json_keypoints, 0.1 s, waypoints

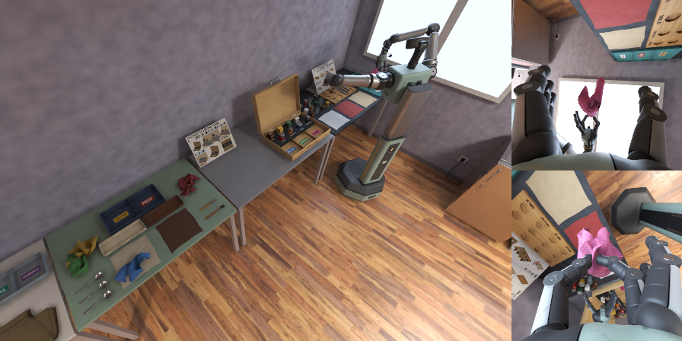R 468 -84 483, -1 1 -100, -100 0 1, 0, tips 0 -12 143, 23 77 145, 0 5 143, -23 78 145. L 477 247 322, 0 -86 -50, 100 0 0, 126, tips 0 76 145, 23 -74 147, 0 -74 147, -23 -74 147. Base. Camera -1371 1727 1618, 62 -18 -76, -29 -96 -1
{"right": {"points": [469.7, -84.6, 603.3, 478.4, -83.9, 483.2, 458.4, -83.9, 483.4], "thumb": [0.0, -12.0, 143.3], "index": [23.0, 77.2, 145.2], "middle": [0.0, 4.9, 143.0], "ring": [-23.0, 78.0, 145.2]}, "left": {"points": [476.8, 350.4, 382.2, 550.0, 247.0, 321.5, 403.9, 246.6, 321.8], "thumb": [0.0, 75.8, 144.7], "index": [23.0, -74.3, 146.6], "middle": [0.0, -74.0, 146.7], "ring": [-23.0, -74.3, 146.6]}, "base": [0.0, 0.0, 0.000]}

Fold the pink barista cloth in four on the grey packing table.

{"right": {"points": [468.8, -83.7, 603.6, 477.7, -83.4, 483.5, 457.7, -83.4, 483.7], "thumb": [0.0, 4.9, 135.0], "index": [23.0, 78.1, 144.9], "middle": [0.0, -16.2, 131.0], "ring": [-23.0, 78.3, 145.2]}, "left": {"points": [476.4, 350.7, 382.6, 549.5, 247.1, 322.2, 403.4, 247.4, 321.5], "thumb": [0.0, 76.2, 144.8], "index": [23.0, -74.5, 146.7], "middle": [0.0, -74.4, 146.8], "ring": [-23.0, -74.2, 146.7]}, "base": [-14.3, 34.9, 0.043]}
